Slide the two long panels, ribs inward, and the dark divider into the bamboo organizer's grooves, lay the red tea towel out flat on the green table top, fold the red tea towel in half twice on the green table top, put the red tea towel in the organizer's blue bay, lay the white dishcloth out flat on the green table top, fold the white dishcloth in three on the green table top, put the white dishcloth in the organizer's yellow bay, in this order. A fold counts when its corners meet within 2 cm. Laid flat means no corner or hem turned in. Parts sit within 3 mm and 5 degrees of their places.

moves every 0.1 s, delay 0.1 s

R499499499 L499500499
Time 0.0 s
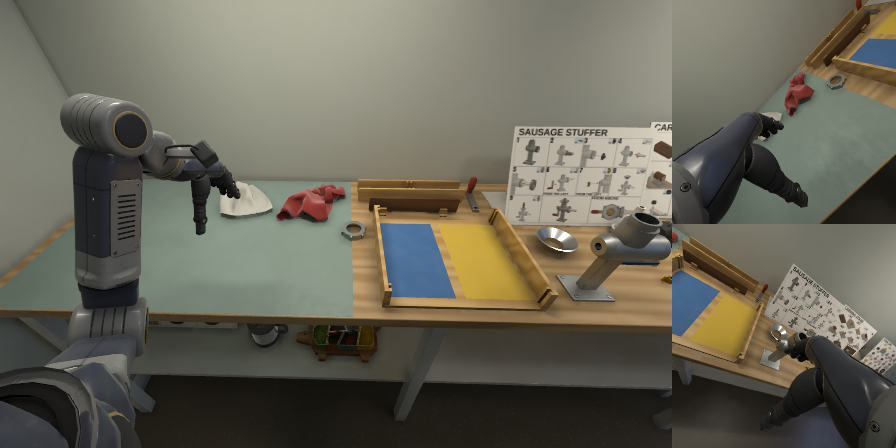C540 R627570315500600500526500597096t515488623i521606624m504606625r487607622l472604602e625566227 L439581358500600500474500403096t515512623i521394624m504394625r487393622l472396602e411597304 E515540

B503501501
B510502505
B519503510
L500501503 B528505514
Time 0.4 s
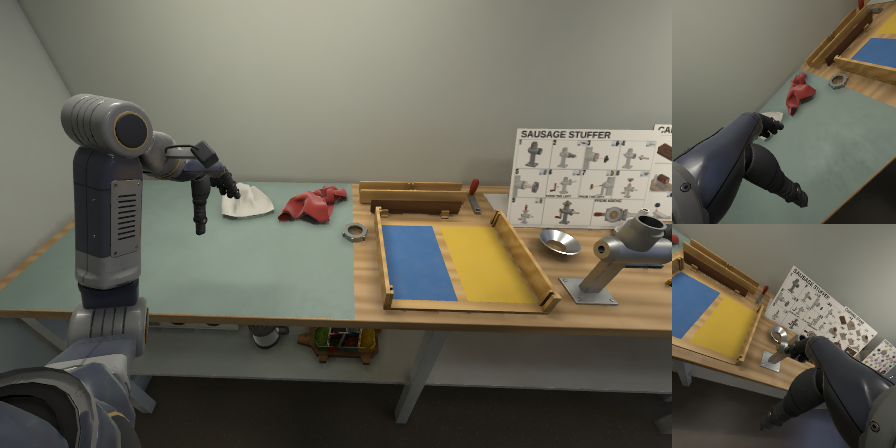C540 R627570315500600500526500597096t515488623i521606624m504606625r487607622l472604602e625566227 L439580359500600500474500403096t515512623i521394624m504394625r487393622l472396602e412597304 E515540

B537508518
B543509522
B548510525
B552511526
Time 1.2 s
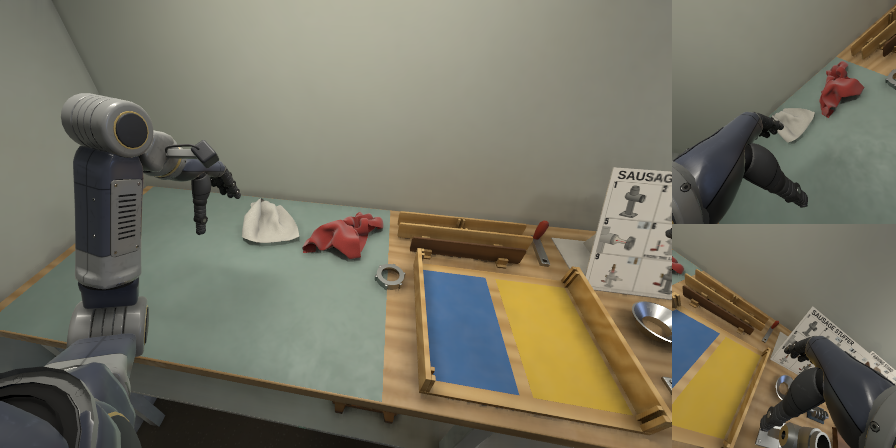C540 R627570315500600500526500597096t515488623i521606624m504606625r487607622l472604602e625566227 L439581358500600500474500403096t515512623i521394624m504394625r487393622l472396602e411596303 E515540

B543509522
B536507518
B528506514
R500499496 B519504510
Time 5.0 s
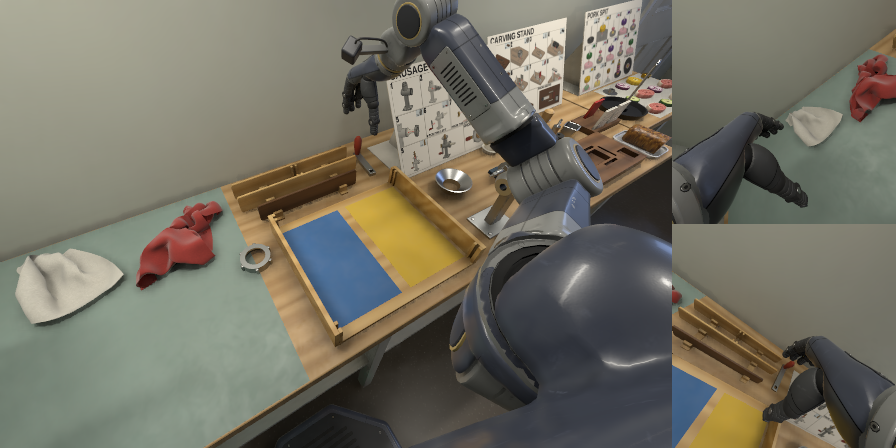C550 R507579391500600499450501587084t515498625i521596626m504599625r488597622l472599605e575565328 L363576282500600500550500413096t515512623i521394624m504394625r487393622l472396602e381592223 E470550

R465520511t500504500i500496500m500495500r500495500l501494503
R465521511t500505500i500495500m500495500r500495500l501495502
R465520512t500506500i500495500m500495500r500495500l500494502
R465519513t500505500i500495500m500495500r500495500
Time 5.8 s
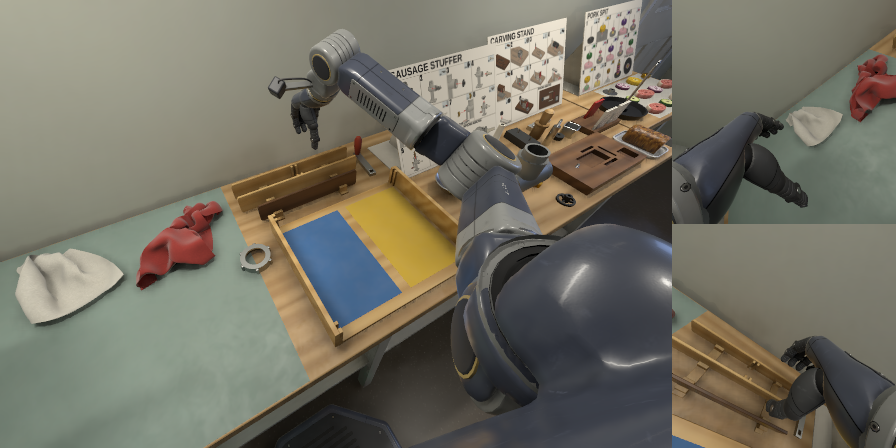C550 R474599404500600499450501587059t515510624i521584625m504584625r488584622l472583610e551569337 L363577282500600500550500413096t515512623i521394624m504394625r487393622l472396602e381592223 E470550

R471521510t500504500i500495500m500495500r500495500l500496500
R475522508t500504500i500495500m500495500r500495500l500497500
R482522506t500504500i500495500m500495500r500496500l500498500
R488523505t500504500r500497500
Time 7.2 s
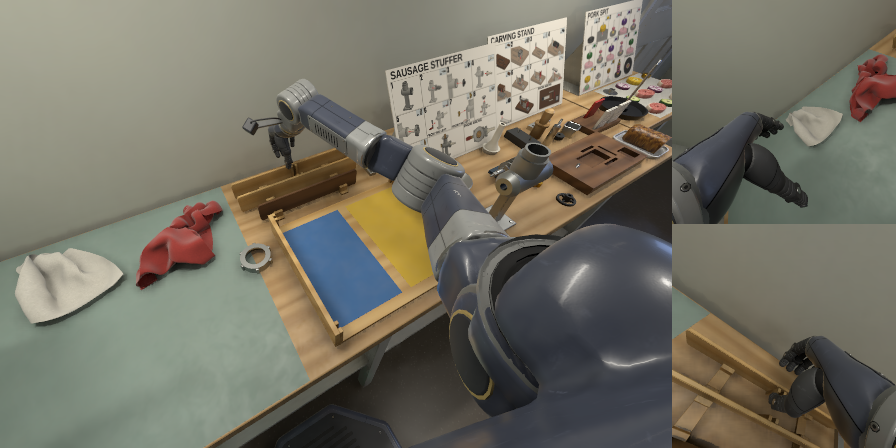C550 R461618409500600500449500586044t515517624i521576625m504576625r488577622l472579609e536575337 L363576282500600500550500413096t515512623i521394624m504394625r487393622l472396602e381592223 E470550

hold
R501498498
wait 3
R501502499i500499500r500499500l500499500
R501505499r500498500l500498500
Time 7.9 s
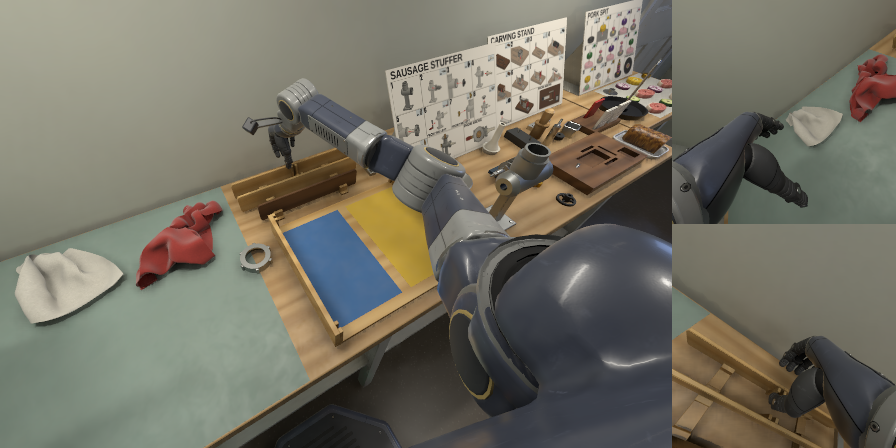C550 R462618409500600500449500586043t515517624i521576625m504576625r488577622l472579609e536575337 L363576282500600500550500413096t515512623i521394624m504394625r487393622l472396602e381592223 E470550

R501511499t500505500i500497500m500499500l500498500
R500515499t500503500i500497500m500497500r500497500l500498500
R501516499t500507499i500496499l500498500
R501515500t500501500i500499500r500498500l500498500
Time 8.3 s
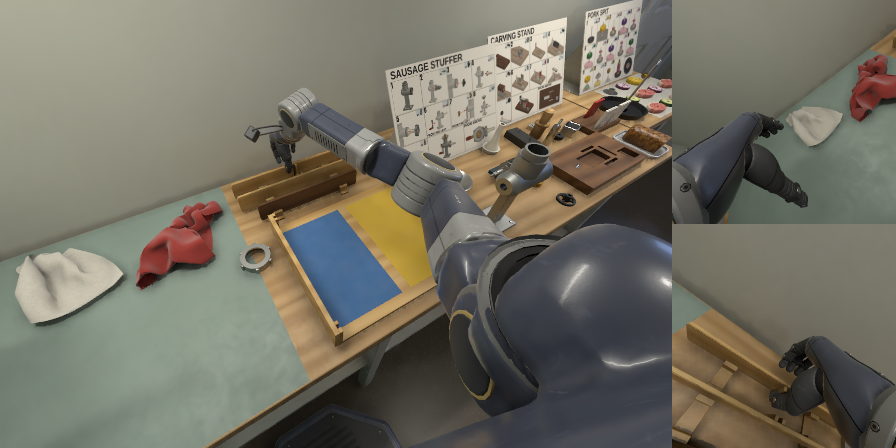C550 R461624409500600500449500586037t515521624i521573625m504574625r488574622l472577609e535578336 L363576282500600500550500413096t515512623i521394624m504394625r487393622l472396602e381592223 E470550

R501511500t500503500i500498500
R501507499t500498500i500501500
Rt500499500m500499500
Ri500501500
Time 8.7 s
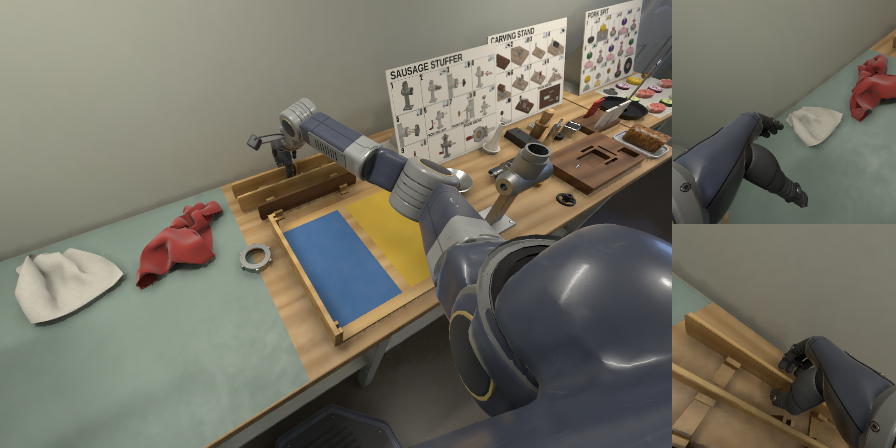C550 R461628409500600500449500586036t515522624i521573625m504572625r488573622l472575609e535579335 L363576282500600500550500413096t515512623i521394624m504394625r487393622l472396602e381592223 E470550

R501499499
hold
Rt500502500i500497500m500498500r500497500l500497500
Rt500505500i500498500m500499500
Rt500502500i500498500m500498500
Rt500505499i500498500m500498500
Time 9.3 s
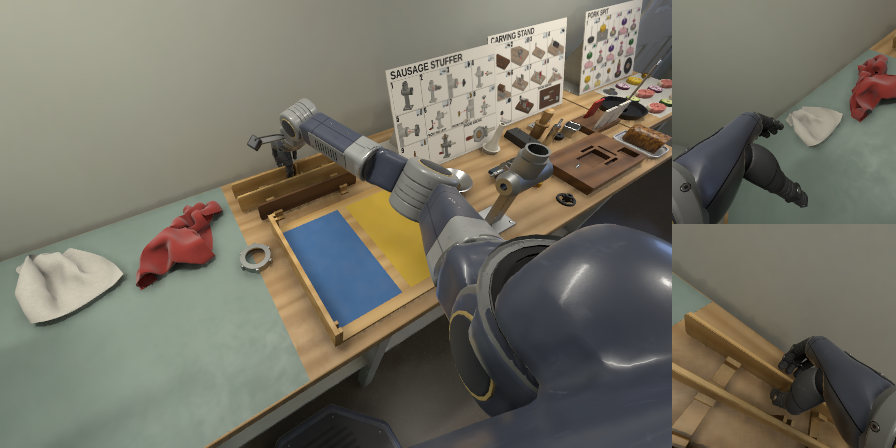C550 R461628409500600500449500586030t515525624i521571625m504571625r488570622l472573609e535579335 L363576282500600500550500413096t515512623i521394624m504394625r487393622l472396602e381592223 E470550

Rt500502500i500498500m500497500r500497500l500497500
Rt500503500i500496500m500495500r500495500l500495500
Ri500496500m500495500r500495500l500495500
Rt500503500i500496500m500496500r500496500l500496500
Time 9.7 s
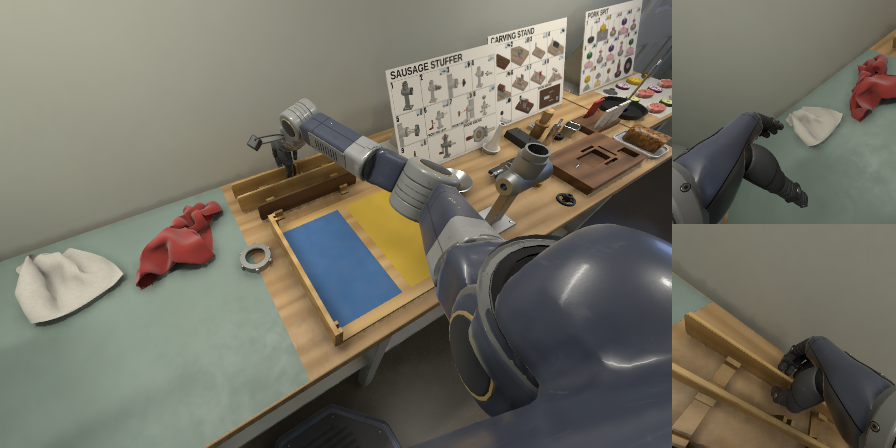C550 R461628409500600500449500586023t515528624i521567625m504566625r488566622l472568609e535579335 L363576282500600500550500413096t515512623i521394624m504394625r487393622l472396602e381592223 E470550

Ri500499500m500499500
Rt501513497i500494499m500497499
Rt500501500i500499500m500499500
Rt500508498i500495499m500497499
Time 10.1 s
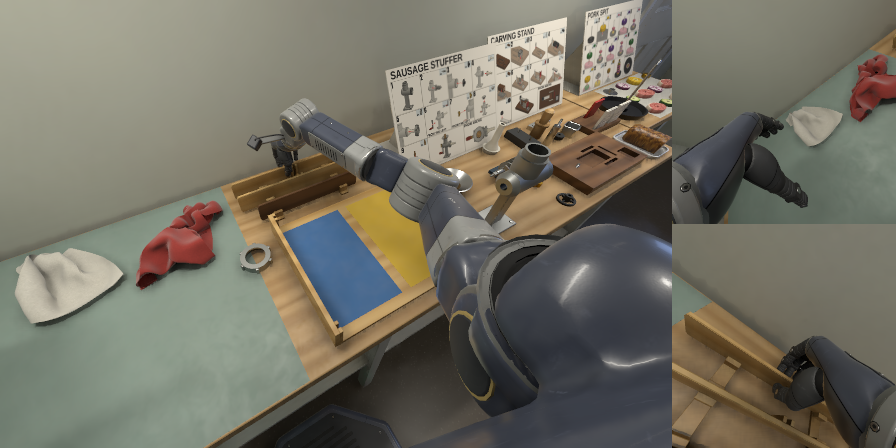C550 R461628409500600500449500586011t516536623i521562625m504563625r488564622l472566609e535579335 L363576282500600500550500413096t515512623i521394624m504394625r487393622l472396602e381592223 E470550

Rt499497502i500499501m500498501r500497500l500496500
Rt499500502i500497501m500496501r500495500l500494500
Rt499499502i500497501m500496501r500495500l501494500
Rt500503499i500497499m500498499r500496500
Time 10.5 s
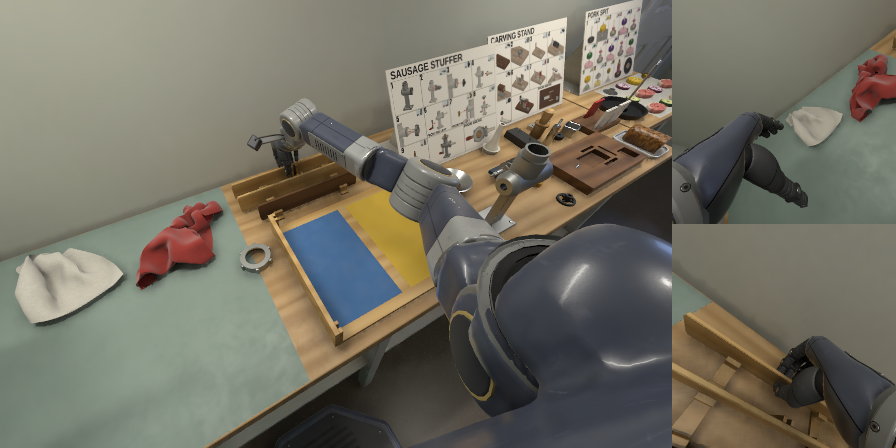C550 R461628409500600500449500586010t515534625i521560626m504559626r488559622l472561609e535579335 L363576282500600500550500413096t515512623i521394624m504394625r487393622l472396602e381592223 E470550

Rt501514495i500492497m500495498
Rt500505498i500497499m500498499
Rt501509498i500495499m500497500r500495500l500495500
Rt502514495i499491497m500496498
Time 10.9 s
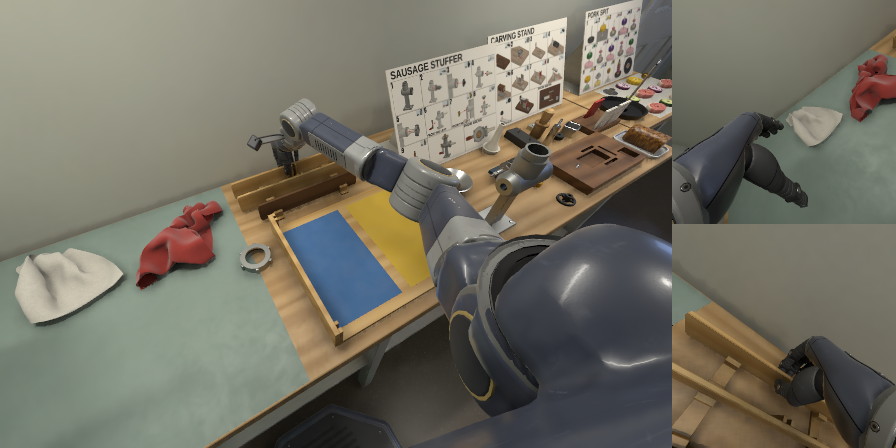C550 R461628409500600500449500586002t515539623i521556625m504557625r488556622l473557610e535579335 L363576282500600500550500413096t515512623i521394624m504394625r487393622l472396602e381592223 E470550

Rt502518493i499490496m500495498r500497499
Rt503527487i499486494m500493496r500495498
Rt504528487i500485494l500498499
R501499499500501501500m500493497
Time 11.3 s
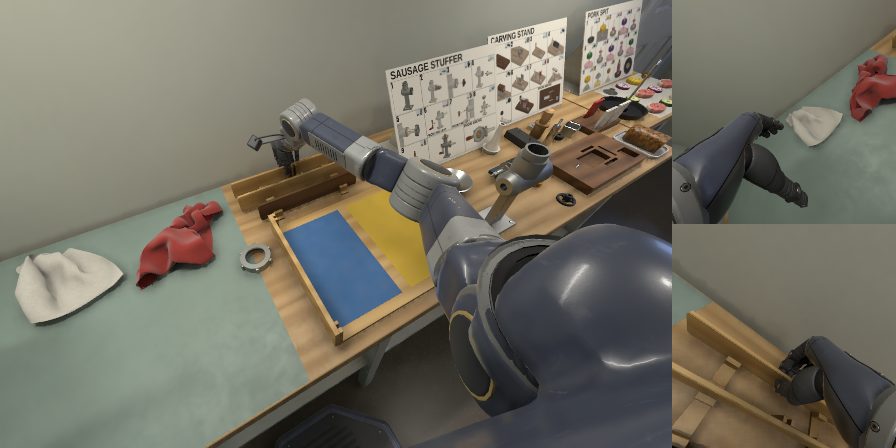C550 R461628409500600500449500586000t515540623i521555625m504556624r487555622l472555610e535579335 L363576282500600500550500413096t515512623i521394624m504394625r487393622l472396602e381592223 E470550

Rt504528486r501495498
hold
hold
R500496499
R500492499
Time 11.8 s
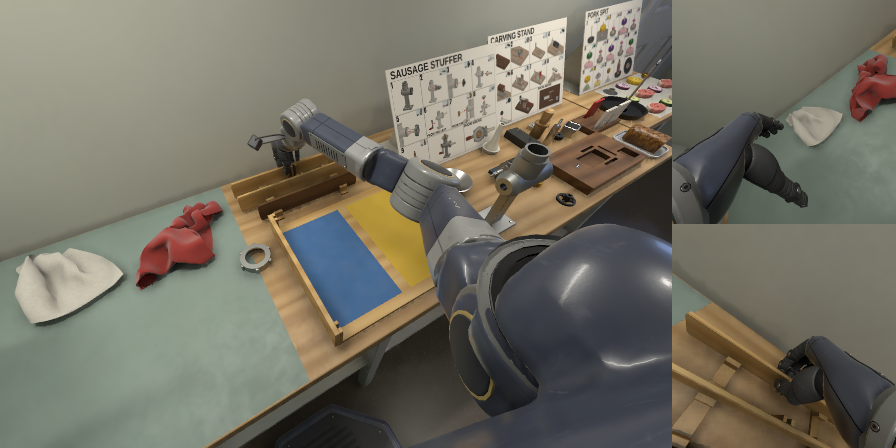C550 R461628409500600500450500586000t516540623i523555625m504555624r487555622l472555609e535579335 L363576282500600500550500413096t515512623i521394624m504394625r487393622l472396602e381592223 E470550

R500486499e498490503
R501481500
R502477500
R501476499t502527486i497484493
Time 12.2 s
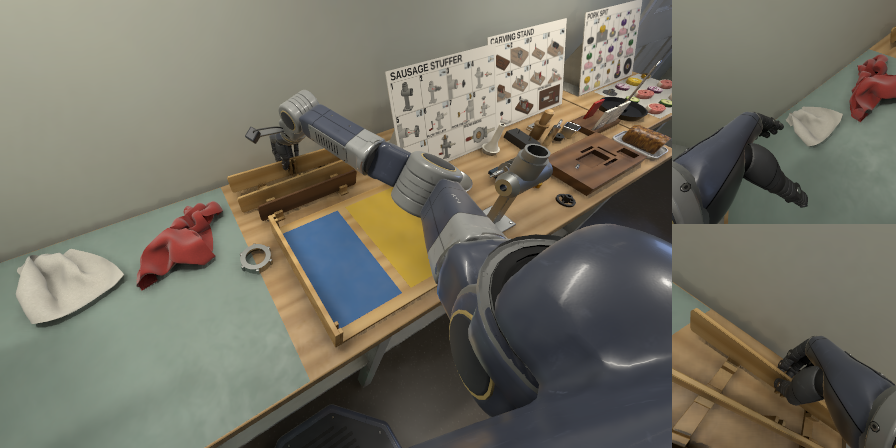C550 R461621409500600500450500587000t517540623i523556625m504555624r488554622l473554609e536576337 L363577282500600500550500413096t515512623i521394624m504394625r487393622l472396602e382593223 E470550

R500473498
R501473497
R505476494i500482492
R510481489
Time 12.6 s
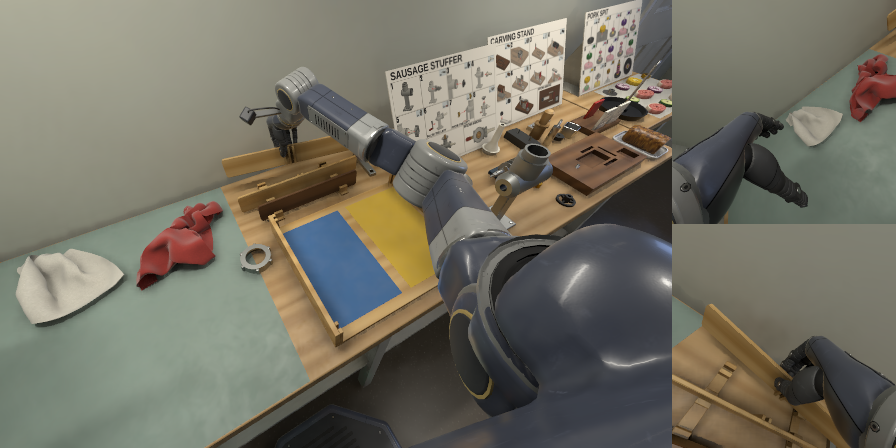C550 R463609407500600500450500587000t517541623i522557626m503555624r488553621l473553609e537572338 L363577282500600500550500413096t515512623i521394624m504394625r487393622l472396602e382593223 E470550

R518488483e522499500
R524495478t500526487i496481491
R528499476
R529499475
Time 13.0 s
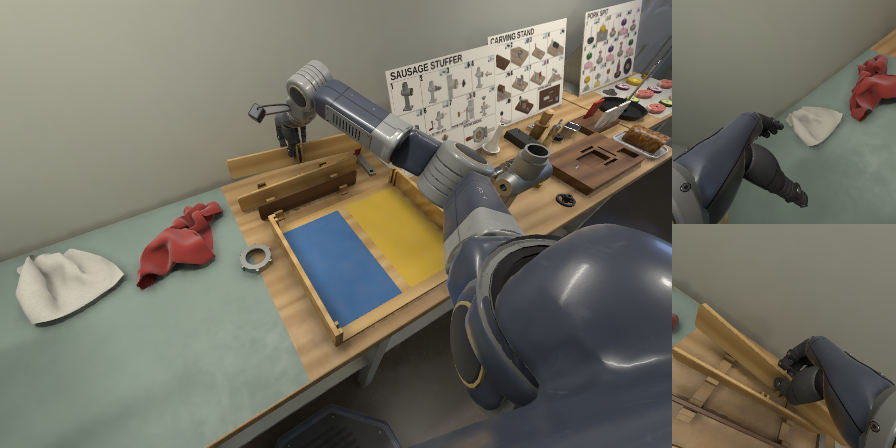C550 R473607398499600500450499587000t517541623i521557625m503555624r488553621l472553609e550574336 L363577282500600500550500413096t515512623i521394624m504394625r487393622l472396602e381593223 E470550

R529500475
R528500475e529507490
R528500476499500499500
R528500476t500525488m501493497
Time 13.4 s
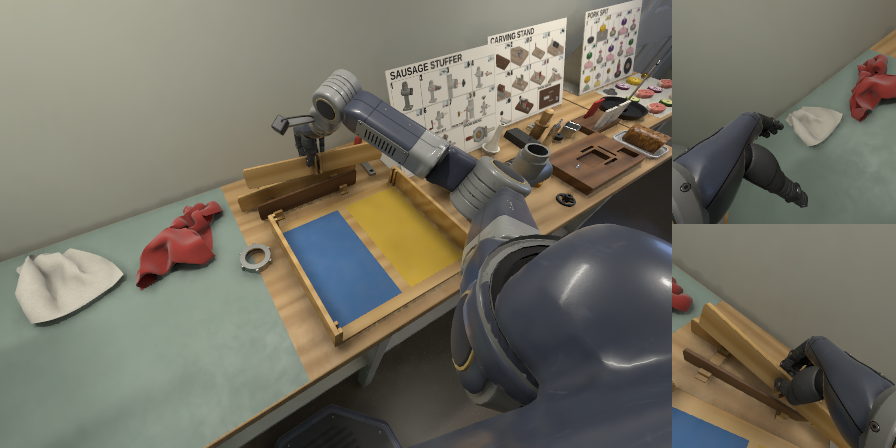C550 R484606389500600500450500587000t516541623i520557625m503555624r488553621l473553609e564578331 L363576282500600500550500413096t515512623i521394624m504394625r487393622l472396602e381592223 E470550

R525501477
R522502480
R516506485
R510508490e509505492
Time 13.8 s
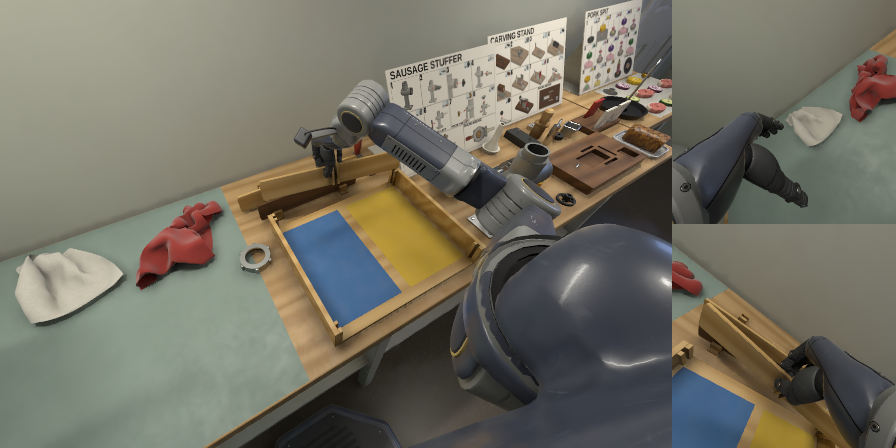C550 R493608381500600500450500587000t516541623i520556625m504555625r488553621l472553609e572583325 L363576282500600500550500413096t515512623i521394624m504394625r487393622l472396602e381592224 E470550

R505507494
R503504497t499526487
hold
R501500499
